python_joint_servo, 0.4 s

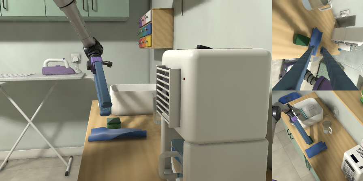R joints 36 68 72 -35 82 -119, 408 -563 111, -77 -13 -63, -62 -12 78, 36. Torso joints 205. Camera -682 -554 357, 98 -13 -16, -14 -99 -1
arm.servo_j([0.634, 1.191, 1.251, -0.603, 1.433, -2.072])
arm.gripper.move(0.036)
torso.move(0.205)

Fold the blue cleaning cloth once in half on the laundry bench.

arm.servo_j([0.728, 1.038, 1.323, -0.496, 1.334, -2.140])
